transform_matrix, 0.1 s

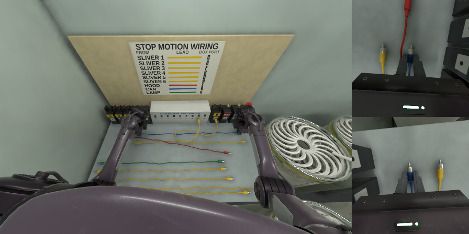R 589 -325 16, 5 -26 -96, -98 -19 0, 13. L 464 316 19, -5 26 -96, 98 18 0, 13. Base. Head 10 52. Camera 129 13 680, 60 11 -79, 17 -98 0
right matrix: 0.187 -0.981 0.051 0.589 -0.946 -0.194 -0.258 -0.325 0.263 0.000 -0.965 0.016; gripper: 0.013
left matrix: -0.170 0.984 -0.048 0.464 0.950 0.177 0.259 0.316 0.263 -0.002 -0.965 0.019; gripper: 0.013
base: 0.000 0.000 0.000
head: 0.175 0.906

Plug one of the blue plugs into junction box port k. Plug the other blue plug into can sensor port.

right matrix: 0.229 -0.972 0.059 0.589 -0.940 -0.237 -0.248 -0.324 0.255 0.001 -0.967 0.029; gripper: 0.000
left matrix: -0.111 0.993 -0.034 0.464 0.958 0.116 0.261 0.309 0.263 -0.003 -0.965 0.043; gripper: 0.000
